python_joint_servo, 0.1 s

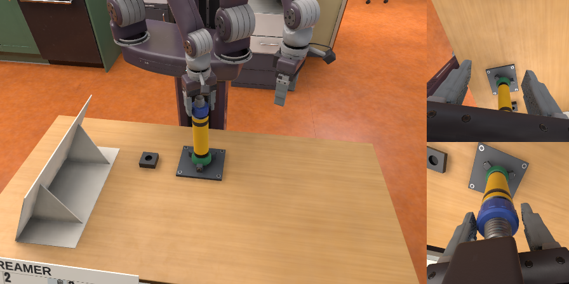R joints -58 19 32 94 0 35 -163, 261 137 273, 0 0 -100, -65 76 0, 66. L joints 47 -6 23 121 0 43 -150, 246 389 377, 0 0 -100, 97 -23 0, 74. Torso joints 812. Base. Camera 978 395 893, -67 -20 -71, -29 96 1
right.servo_j([-1.016, 0.330, 0.564, 1.632, 0.005, 0.616, -2.838])
right.gripper.move(0.066)
left.servo_j([0.816, -0.111, 0.400, 2.104, -0.005, 0.744, -2.616])
left.gripper.move(0.074)
torso.move(0.812)
base.move(0.000, 0.000, 0.000)

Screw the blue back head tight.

right.servo_j([-1.015, 0.329, 0.563, 1.633, 0.009, 0.616, -2.876])
